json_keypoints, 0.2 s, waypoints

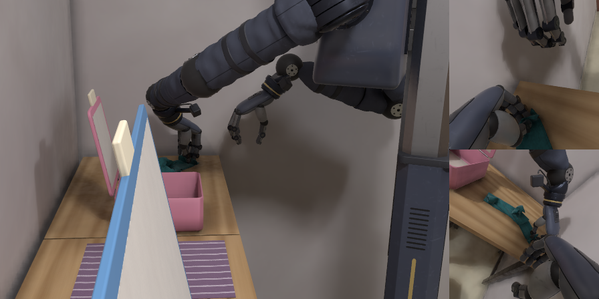R 348 -179 84, 0 -1 -100, 94 35 0, 38, tips 15 20 124, 21 73 125, 4 73 125, -12 74 121, -28 76 109. L 513 -154 14, 0 -1 -100, 24 97 -1, 0, tips 16 -42 122, 21 -57 124, 4 -56 124, -12 -55 122, -28 -56 110. Base. Camera -138 1306 510, 34 -90 -28, -94 -35 1
{"right": {"points": [348.3, -178.0, 203.9, 321.0, -189.2, 84.1, 375.2, -168.7, 83.8], "thumb": [14.9, 20.3, 124.4], "index": [20.8, 73.4, 125.1], "middle": [3.9, 73.0, 125.3], "ring": [-12.3, 73.7, 121.5], "little": [-27.8, 75.8, 108.9]}, "left": {"points": [512.5, -152.9, 134.2, 515.1, -144.2, 14.1, 510.3, -163.7, 14.3], "thumb": [15.9, -42.1, 121.6], "index": [20.9, -56.9, 124.2], "middle": [4.3, -55.6, 123.9], "ring": [-12.4, -54.9, 121.8], "little": [-28.1, -56.5, 109.5]}, "base": [0.0, 0.0, 0.000]}

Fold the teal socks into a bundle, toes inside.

{"right": {"points": [348.1, -178.6, 203.8, 320.6, -189.8, 84.0, 375.0, -169.3, 83.7], "index": [20.9, 72.8, 125.1], "middle": [3.8, 73.6, 125.2], "ring": [-12.3, 73.7, 121.4], "little": [-27.7, 75.9, 108.9]}, "left": {"points": [511.7, -151.9, 136.2, 514.4, -142.4, 16.2, 509.6, -161.8, 16.2], "thumb": [18.0, -58.7, 114.5], "index": [19.9, -45.4, 120.7], "middle": [4.5, -52.7, 122.7], "ring": [-12.4, -53.7, 121.7], "little": [-27.9, -56.2, 109.5]}, "base": [0.0, 0.0, -0.001]}
